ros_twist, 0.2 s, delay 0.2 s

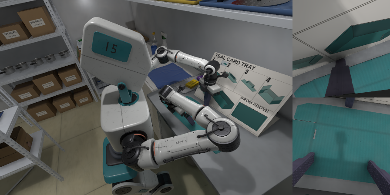R 352 5 877, 42 12 -90, 28 -96 0, 128. L 519 51 872, 0 0 -100, 7 -100 0, 0. Base. Camera 101 -528 1538, 7 76 -64, 96 -22 -15

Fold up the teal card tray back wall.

right_twist: {linear: {x: 0.003, y: 0.003, z: 0.004}, angular: {x: 0.00, y: 0.00, z: 0.00}}
right_gripper: {position: 0.128}
left_twist: {linear: {x: -0.053, y: -0.011, z: 0.005}, angular: {x: 0.00, y: 0.00, z: 0.00}}
left_gripper: {position: 0.000}
cmd_vel: {linear: {x: 0.000, y: 0.000}, angular: {z: 0.00}}
